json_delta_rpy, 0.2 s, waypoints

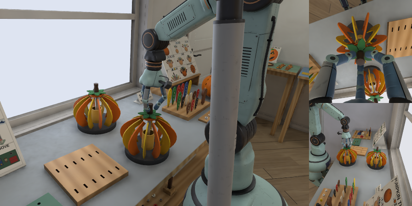R 288 -20 208, 0 1 -100, 72 69 0, 27, tips 0 -21 147, 18 11 147, -19 11 147. Base. Camera -176 614 564, 53 -75 -40, -80 -60 8

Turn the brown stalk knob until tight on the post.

{"arm": {"position": {"x": 0.1, "y": -0.3, "z": 0.0}, "rotation": {"roll": 0.0, "pitch": 0.0, "yaw": 27.3}, "thumb": {"thumb_x": 0.0, "thumb_y": -0.1, "thumb_z": 0.0}, "index": {"index_x": -0.3, "index_y": -0.2, "index_z": -0.1}, "middle": {"middle_x": -0.7, "middle_y": 0.0, "middle_z": 0.0}}}
